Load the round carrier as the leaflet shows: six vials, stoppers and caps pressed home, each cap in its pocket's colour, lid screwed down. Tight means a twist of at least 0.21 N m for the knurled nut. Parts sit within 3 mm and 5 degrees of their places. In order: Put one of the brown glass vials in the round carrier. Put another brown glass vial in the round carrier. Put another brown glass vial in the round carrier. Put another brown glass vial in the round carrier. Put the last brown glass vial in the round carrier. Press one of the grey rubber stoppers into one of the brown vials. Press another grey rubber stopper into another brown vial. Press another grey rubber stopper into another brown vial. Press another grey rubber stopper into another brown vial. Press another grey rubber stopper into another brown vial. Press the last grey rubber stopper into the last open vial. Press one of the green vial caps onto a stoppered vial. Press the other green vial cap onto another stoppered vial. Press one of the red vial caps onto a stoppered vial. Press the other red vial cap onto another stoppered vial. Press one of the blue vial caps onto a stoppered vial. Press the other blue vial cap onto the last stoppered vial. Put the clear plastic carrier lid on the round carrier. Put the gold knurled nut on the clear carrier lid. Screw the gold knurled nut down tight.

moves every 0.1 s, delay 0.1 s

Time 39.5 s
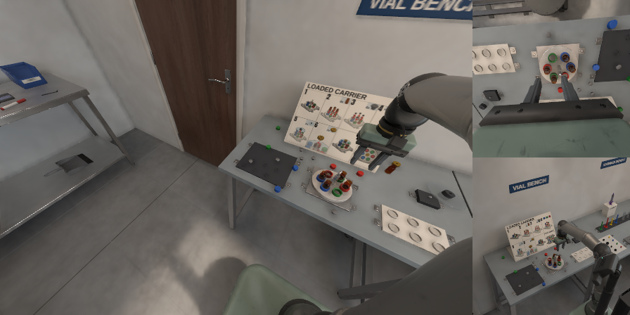C547 R602594328500600500414500551039e555522251

R535489461
R536494460
R536498460
R536502460
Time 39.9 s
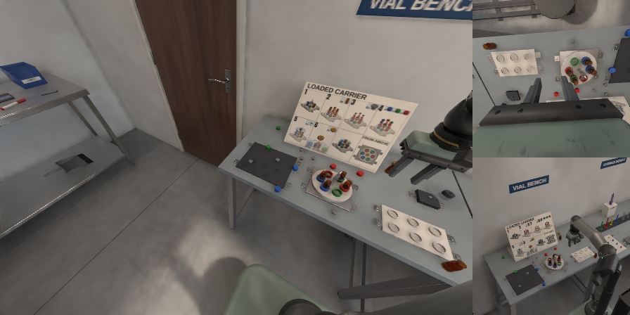C547 R618589310500600500414500551039e556521245

R535506460
R535511461
R534515461
R533520463
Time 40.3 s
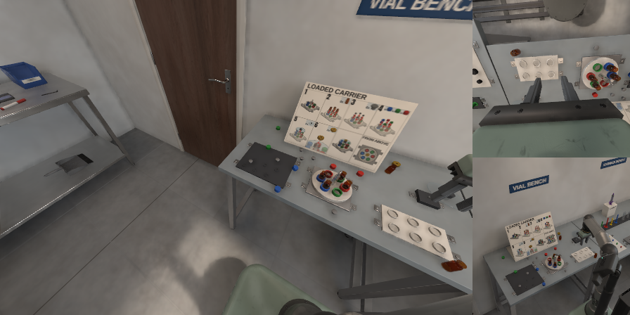C547 R633592292500600500414500551039e558522243

R531525465
R529531468
R525536472
R520541478
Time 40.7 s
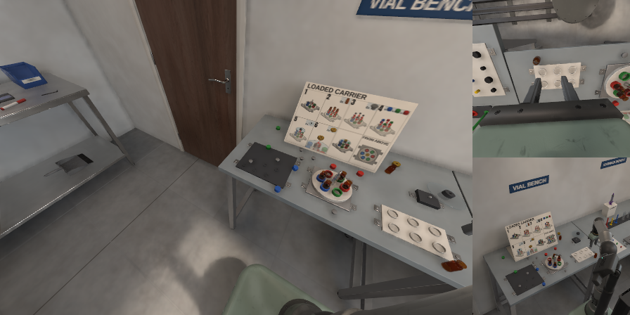C547 R647603276500600500414500551039e565523246

R514542484
R508537491
R504529496
R501516499
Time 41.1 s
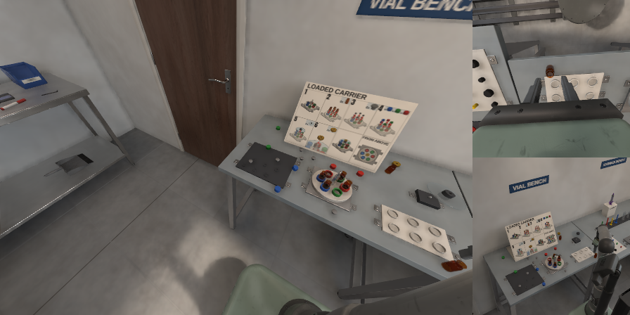C547 R654621269500600500414500551039e573526250

hold
R500500500
hold
R500502500
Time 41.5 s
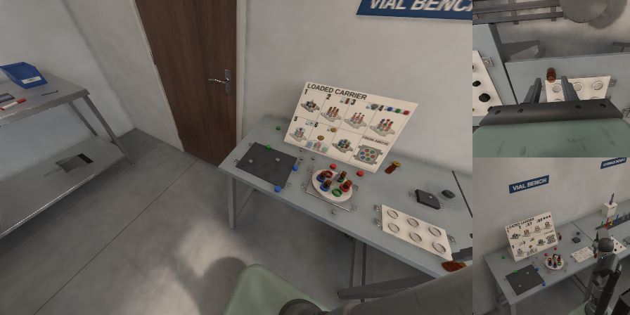C547 R654625268500600500414500551039e575526251

R500512500
R500522500
R500521500
R500514500
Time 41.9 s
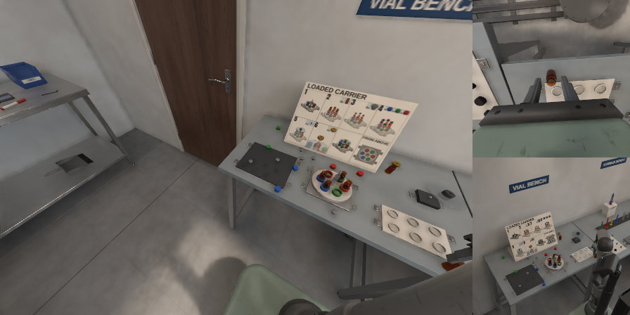C547 R654630268500600500414500551039e577527252

R500507501
R500502501e499501505
Re498500504
hold
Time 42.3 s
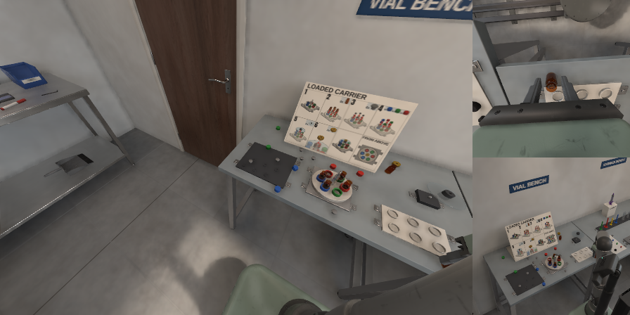C547 R654634268500600500414500551039e578528254

R500500499500500500475
hold
hold
hold
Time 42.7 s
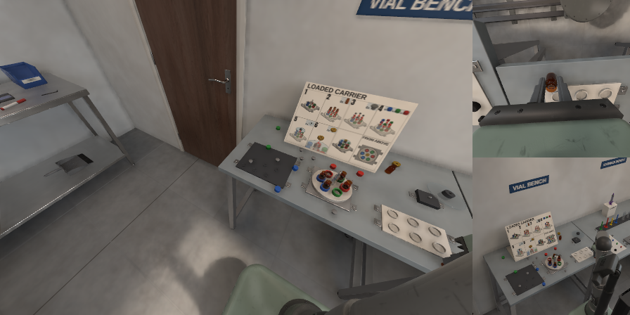C547 R654634268500600500414500551023e578528254

R500498500
R500489501
R498480503
R488479512
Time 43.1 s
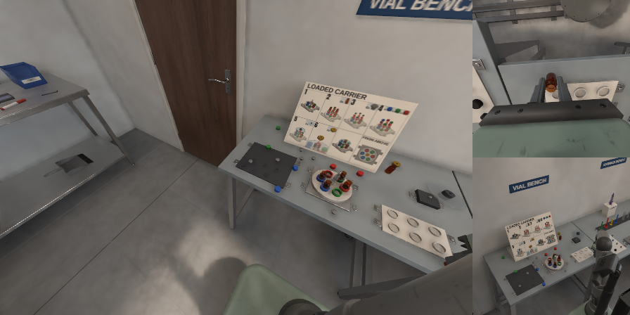C547 R654631269500600500414500551022e577528254

R478482522
R470485531
R466488534
R464490536
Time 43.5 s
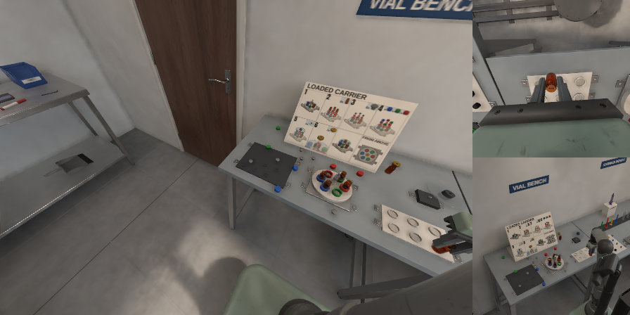C547 R644623280501600500414500551022e569525251

R464492536
R465494536
R465495536
R464495537
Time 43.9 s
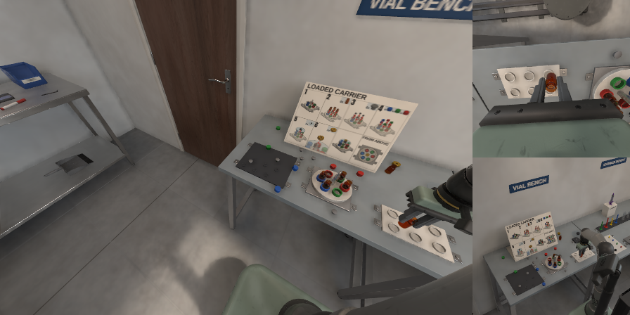C547 R628620296501600500414501551022e561523249

R464496537
R465498536
R465500536
R466501535
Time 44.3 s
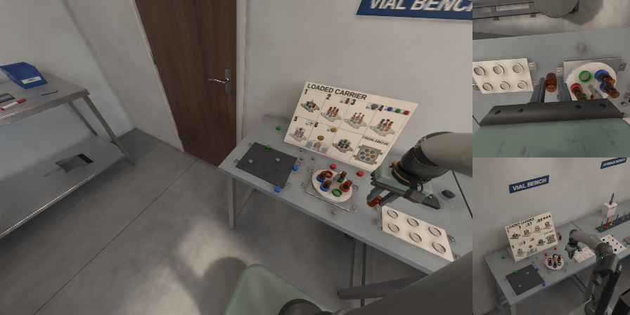C547 R612619312500600500414501551022e558522250

R468503533
R474505527
R480506520
R489504510
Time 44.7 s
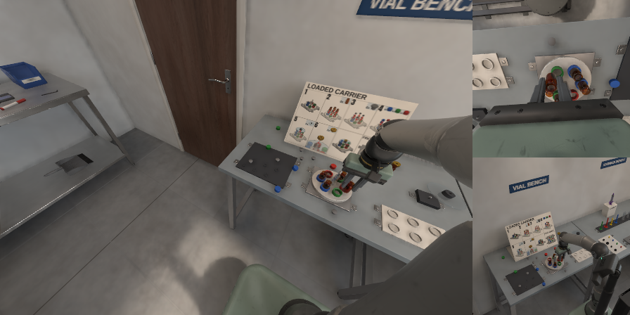C547 R599620326500600500414501551022e556523255

R497502503
R500500500
hold
R500501500
R500505499
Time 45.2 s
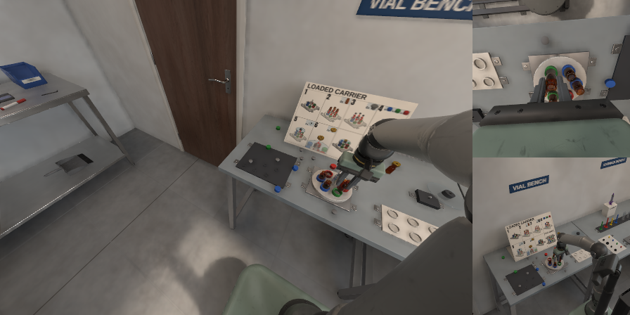C547 R597621327500600500414500551022e556524256

R500510499
R500510499
R500509500
R500508500
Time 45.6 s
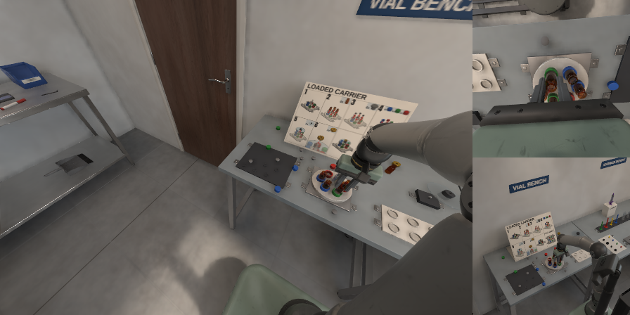C547 R597624327500600500414500551022e556524257

R500508500
R500509500
R500509500
R500505500
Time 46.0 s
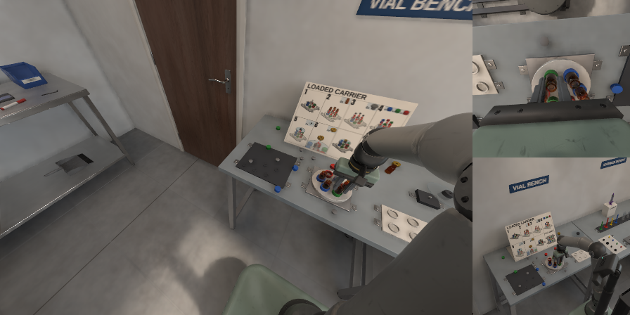C547 R597628327500600500414500551022e557525259

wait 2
R500501500
R500501500500500500514
R500500500500500500508
hold
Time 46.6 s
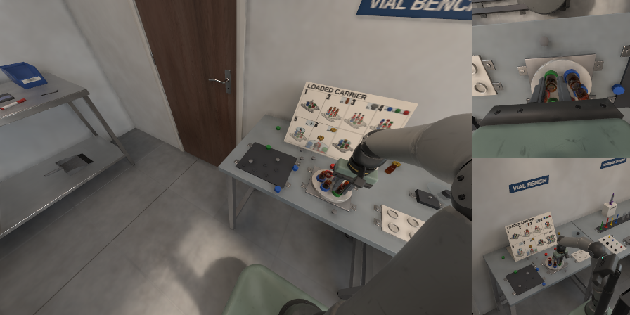C547 R597629327500600500414500551034e557525260

hold
R500498500
R500489500
R501478500
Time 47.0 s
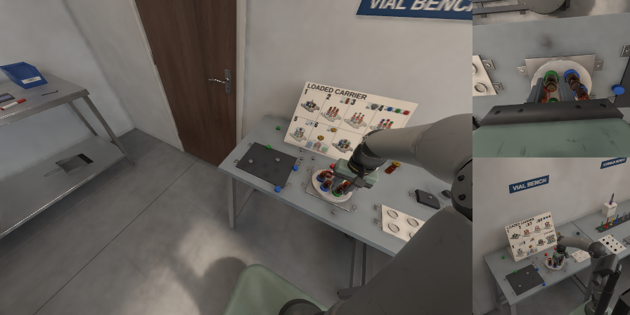C547 R597629327500600500414500551030e557525259

R504468501500496500500
R509464504500491500509
R521465509501489500500
R533471514501489500500
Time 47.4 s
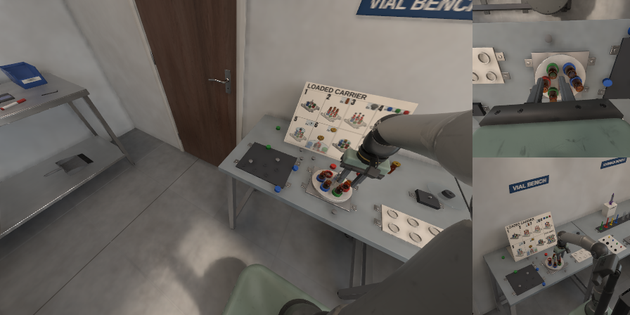C547 R599616328500600500411500545040e556524255

R542481517500489500500
R545489518500489500500
R547496519501489500500
R547501519501489499500
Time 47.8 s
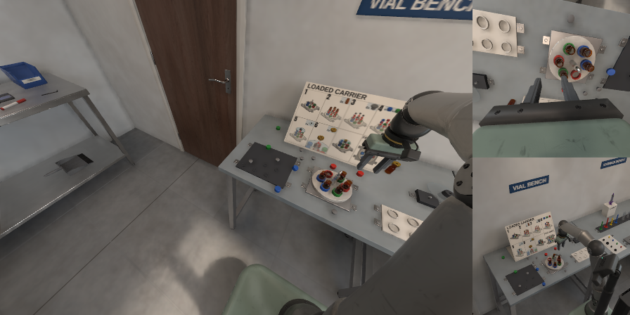C547 R616606335500600501404500529039e563527264

R547505519501488499500
R547508519501488500500
R547511518501489500500
R546513519501489499500
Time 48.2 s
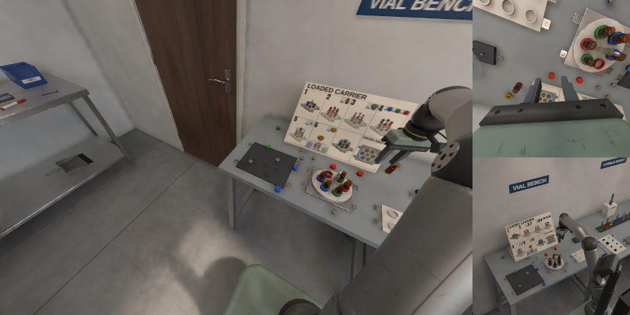C547 R638607343500600502401499511039e577537276

R544515518502489499500
R543518518502489500500
R541521516501489500500
R536524515501489499500
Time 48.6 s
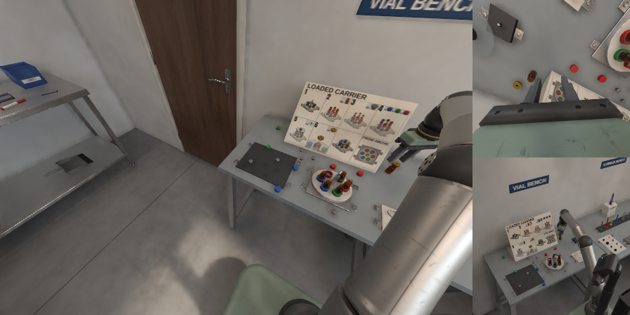C547 R658614351499600504400499493039e593553286

R526524511501490499500
R516521507501492500500
R508512503501496499500
hold
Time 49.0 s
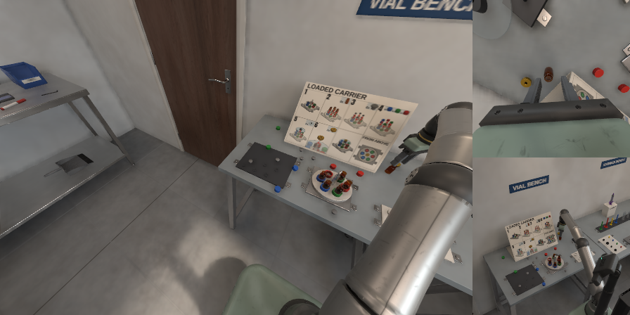C547 R670624356498600504402499478039e605569291

hold
R500500500500500500500
R500502500
R500512501
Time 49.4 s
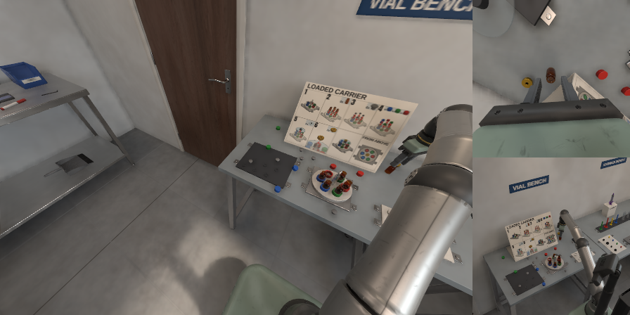C547 R670625356499600505403500477039e605569292

R501522502
R501521502
R500514501
R499507500
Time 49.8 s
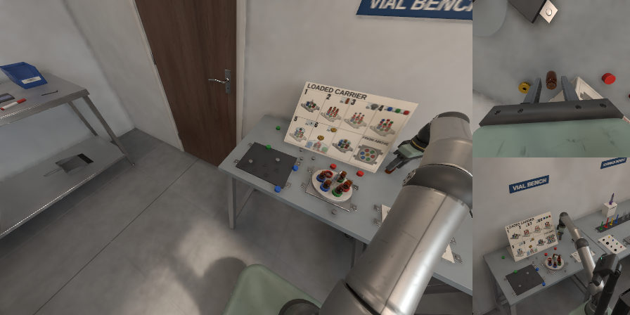C547 R671633357499600505403500477039e605571292

hold
hold
R500500500500500500475
hold
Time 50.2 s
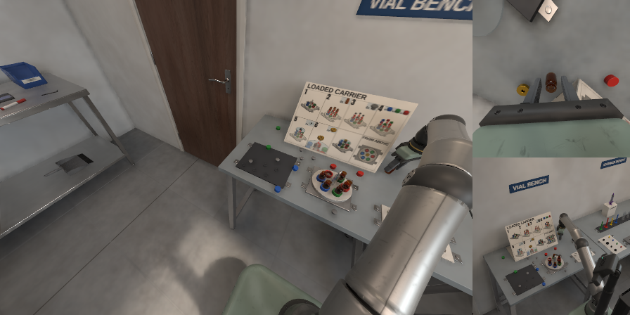C547 R671634357499600505403500477039e605571292

hold
hold
R500498500
R500489500500500500491
R499478500
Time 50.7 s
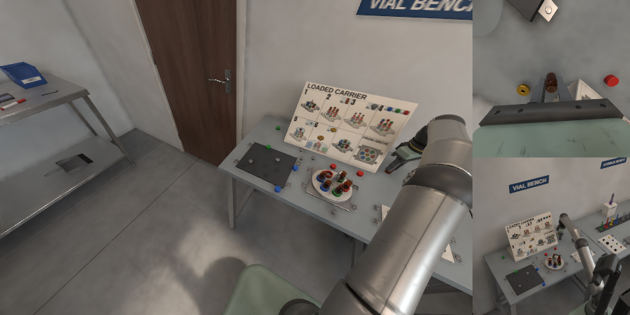C547 R671634357499600505403500477022e605571292

R496469499
R490464499
R479463498
R469465497
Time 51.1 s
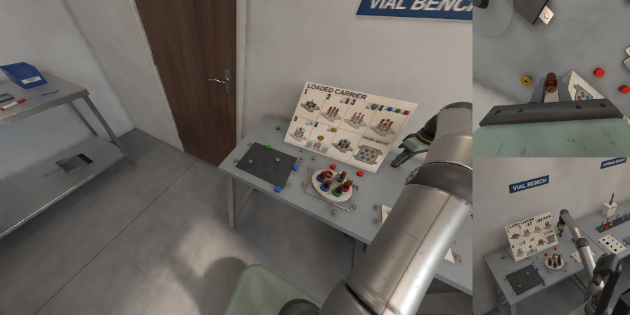C547 R668621356499600505403500477022e603567291

R461471496e468461490
R457478495e465462489
R454484494
R453488494
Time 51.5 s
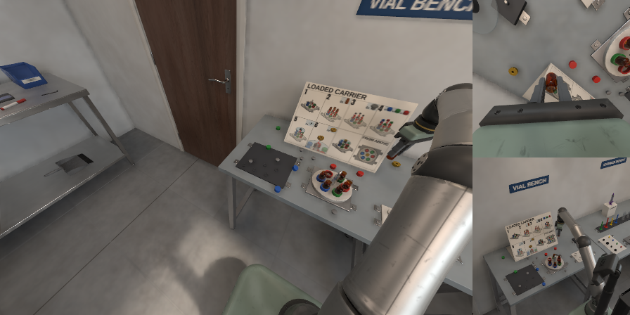C547 R652609355499600505403501477022e590550286

R452492495
R451496495
R451501494
R451504494
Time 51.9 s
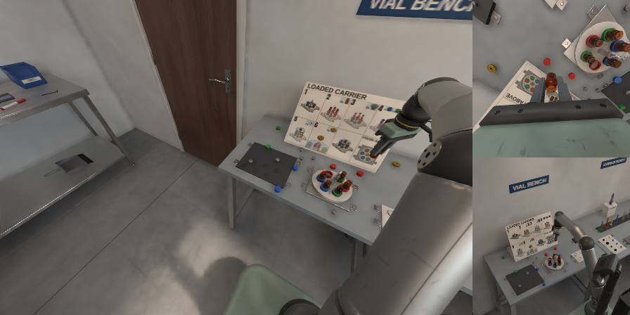C547 R630605353500600505403501477022e575537278

R452509495
R454514495
R459520496
R466524496
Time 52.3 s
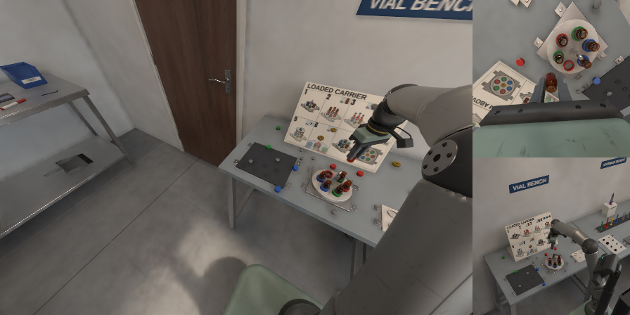C547 R609609350499600505403501477022e565530271

R477526498
R488523499
R496514499
R499504500
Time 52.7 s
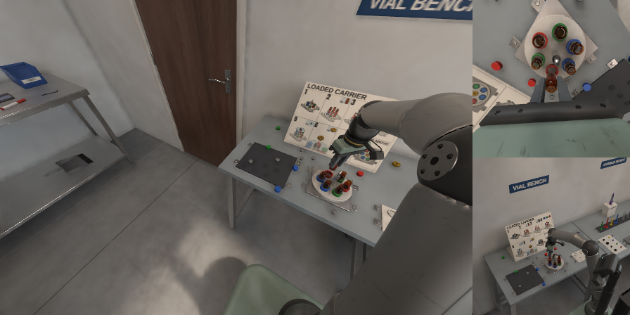C547 R598620349499600505403501477022e561529270

hold
R500500500
R500501500
R500505500
R501510500
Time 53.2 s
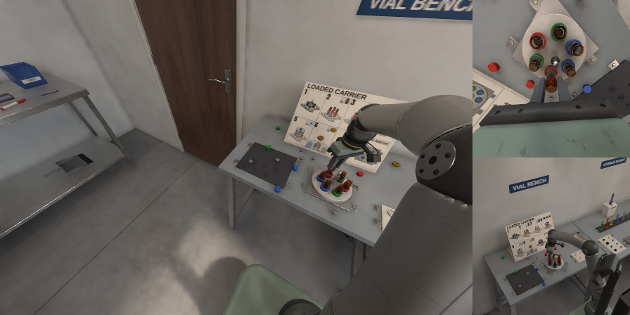C547 R598621349499600505403500477022e561529270

R501511500
R500509500
R500508500
R500508500
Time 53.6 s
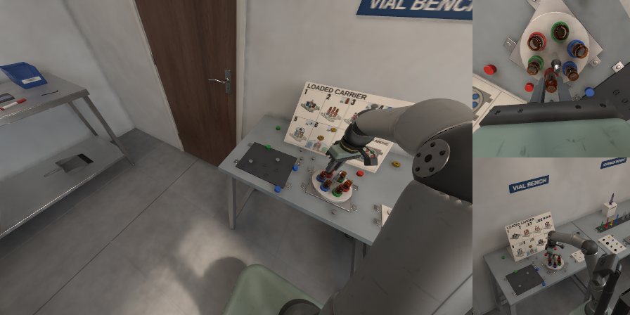C547 R598625349499600505403500477022e562530272

R500510500
R500510501
R500505500
hold
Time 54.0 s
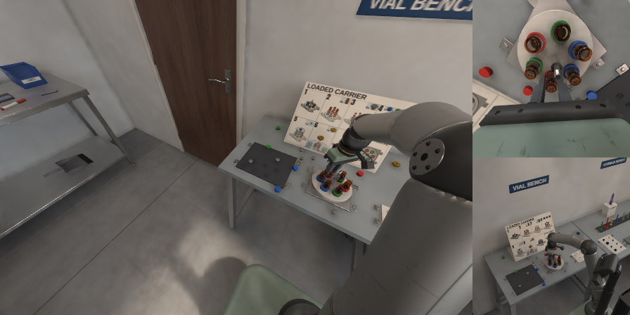C547 R598629349499600505403500477022e563531273

hold
R500501500
R500501501500500500515
R500500501500500500509
R500500500
hold
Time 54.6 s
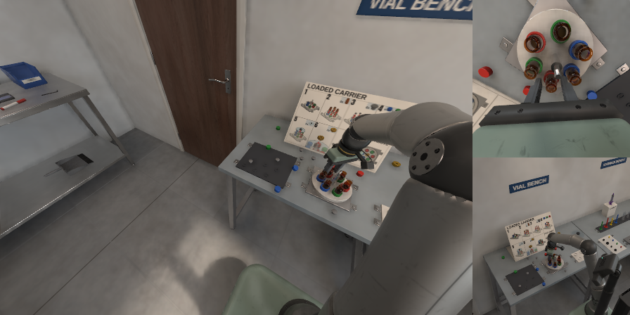C547 R598629349499600505403500477031e563531273

R500498500
R500489500
R500479502
R498477512499500500500
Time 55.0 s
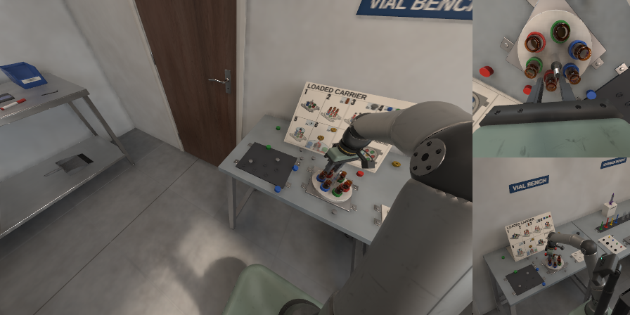C547 R598627349499600505403500477031e562530272

R496481525498500500503
R494495537
R493509543499500500500
R493521542498500500500
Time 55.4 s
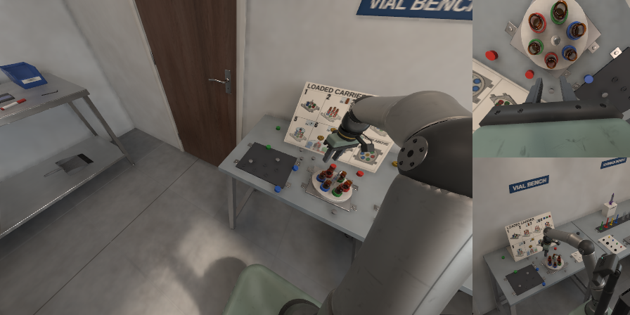C547 R596620360499600503403500477034e563534278

R494526535498500499500
R496527525
R498524515500500500500
R499514507500500500500
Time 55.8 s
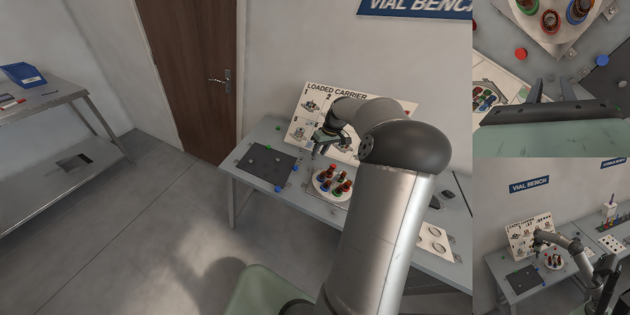C547 R594630375500600500403500477034e565545293

hold
hold
R500500500
R500501500
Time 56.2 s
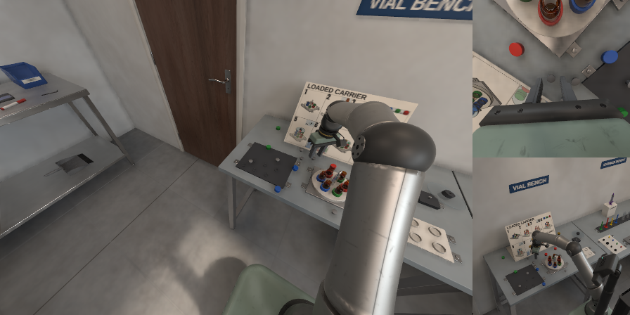C547 R594634377500600500403500477034e565547295

R500507500
R500512500
R500509501
R500503500
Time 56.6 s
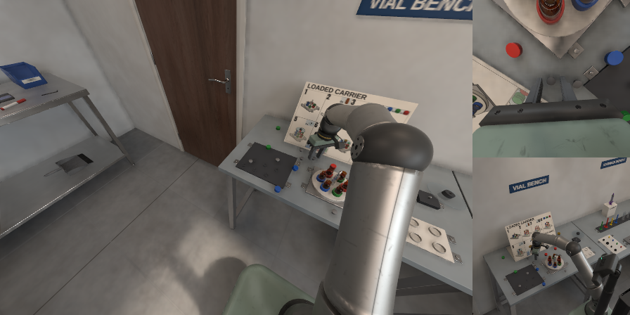C547 R594637377500600500403500477034e565547296

hold
hold
R500500500500499500475
hold
R500500500
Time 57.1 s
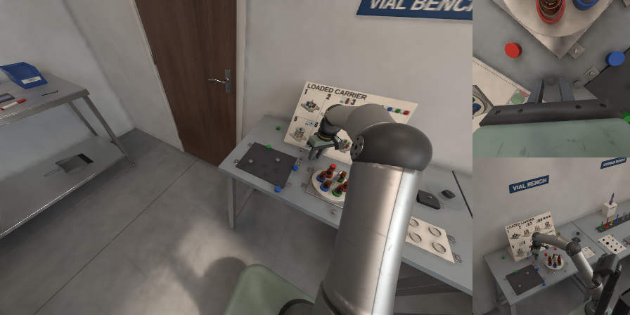C547 R594637377500600500403500477017e565548296

hold
R500498500
R500490499
R501481496
R502475488
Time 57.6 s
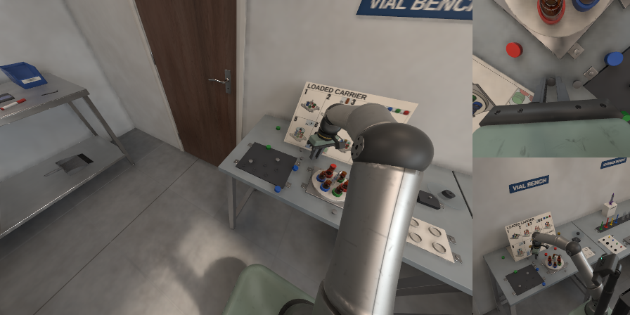C547 R594635377500600500403500476017e565547296

R503472479
R504470471
R506471466
R506476464
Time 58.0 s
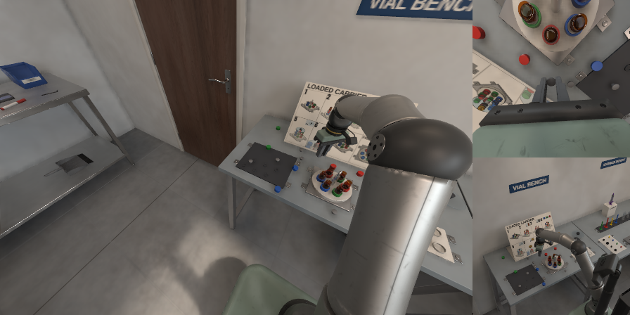C547 R595623368500600500403500476017e564539286

R505482464
R505492469
R504500476
R502503487
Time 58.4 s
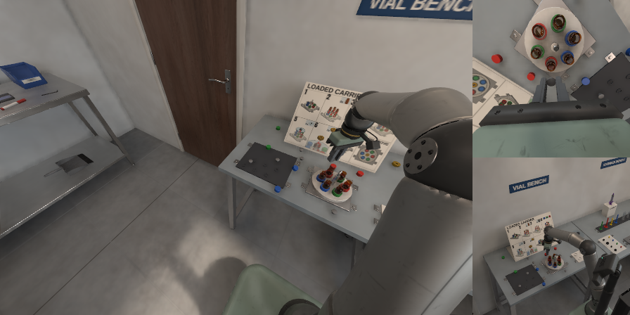C547 R597615353500600501403500476017e562531273

hold
hold
hold
R500505500
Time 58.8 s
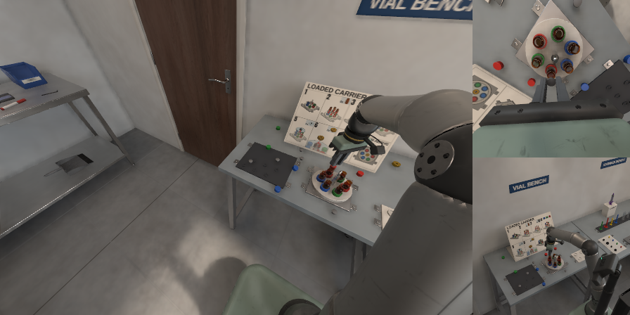C547 R598616349500600500403500476017e562530271

R500510500
R500510500
R500508500
R500507500
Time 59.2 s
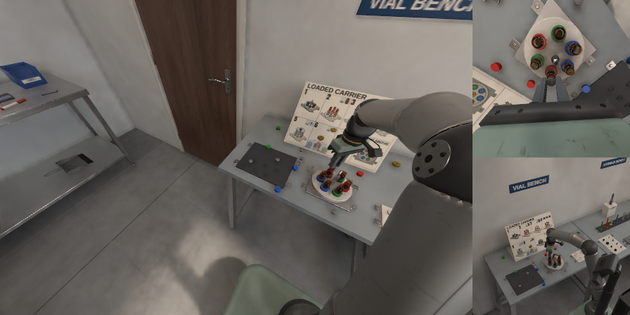C547 R598619349500600500403500476017e562530272

R500506500
R500506500
R500505500
R500503500
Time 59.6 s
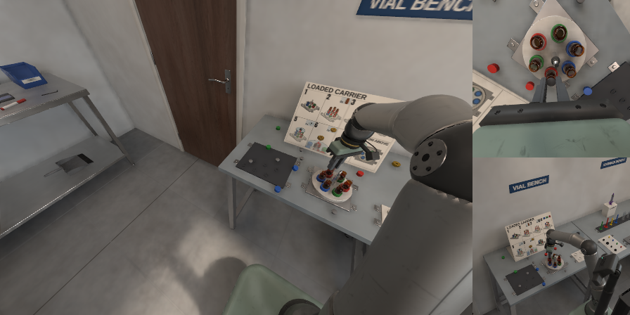C547 R598622349500600500403500476017e562531273

hold
hold
R500501500500500500514
R500501500500500500509
hold
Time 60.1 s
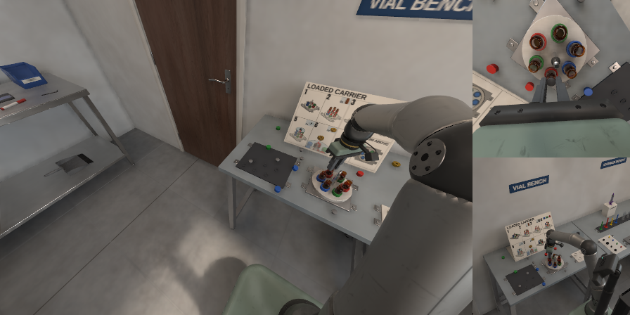C547 R598623349500600500403500476017e562531273

hold
R500497500
R500493500
R500493500500500500482
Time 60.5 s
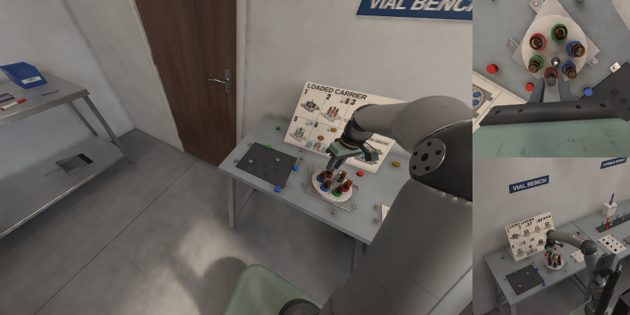C547 R598623349500600500403500476026e562531273

hold
R500499500
hold
R500501500
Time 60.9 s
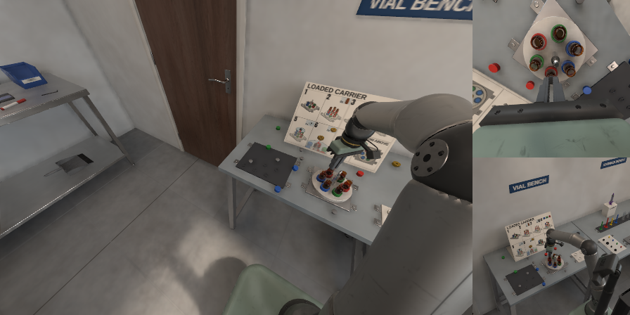C547 R598621349500600500403500476007e562530272

R500504500
R500506500
R500507500
R500507500
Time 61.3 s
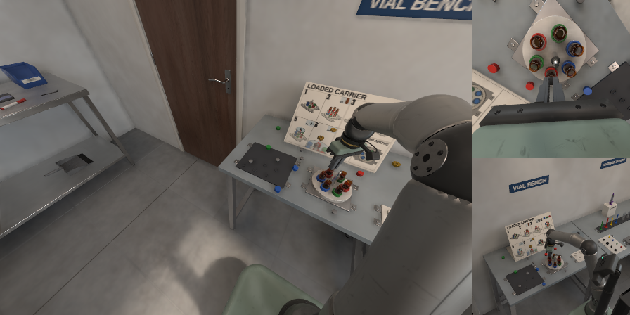C547 R598622349500600500403500476007e562531272

hold
hold
R500495500
R499484498
R498472490500502500500
